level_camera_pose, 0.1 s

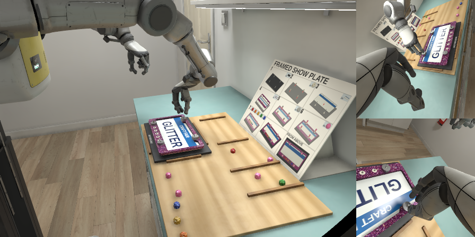R -8 416 1069, 2 100 -2, -70 3 71, 15, tips 16 35 134, 26 66 135, 7 66 136, -11 43 71. L -195 289 1235, 0 100 0, -84 0 54, 18, tips 16 -27 122, 17 -75 124, 7 -47 80, -11 -43 72. Base. Camera 500, -3 39 92, 100 7 0
R498604517502600498430503571015t500500500i500500500m500500500r500500500 L451572559500600500416500554018t500500500i500500500m500500500r500500500 B500500500

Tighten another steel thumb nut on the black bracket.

R498607517502600498430503572008t501507499i500497500m500497499r500500499 Li499500500m500500501
